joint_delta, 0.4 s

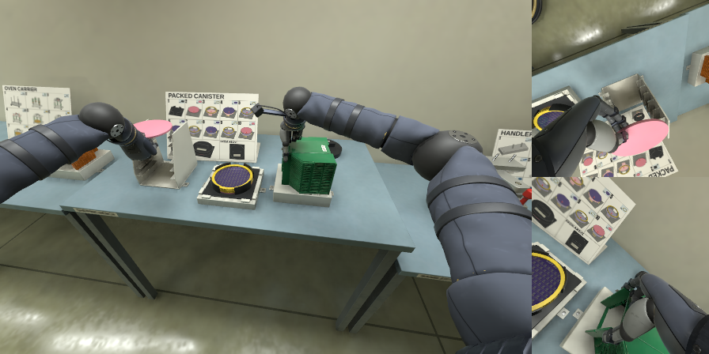R joints 96 40 -88 78 61 -76 60, 692 -267 170, 0 0 -100, 94 -33 0, 56, tips 16 -1 125, 15 97 126, 6 44 64, -10 41 57, -22 41 52. L joints 94 28 -87 69 -117 60 41, 794 173 230, 99 -11 -13, 13 -2 99, 1, tips 15 -38 124, 24 -54 125, 6 -55 125, -10 -42 56, -22 -42 51. Torso joints 653. Base. Head -17 38. Camera 133 -25 527, 75 -23 -62, -29 -96 0

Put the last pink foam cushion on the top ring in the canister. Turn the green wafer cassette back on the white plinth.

R490553520556551559358485t499517501i501487502m500501498r500501499l500500499 L519536489693479542596499t502484494i498509496m499508496r500500500l501501501 B500500500
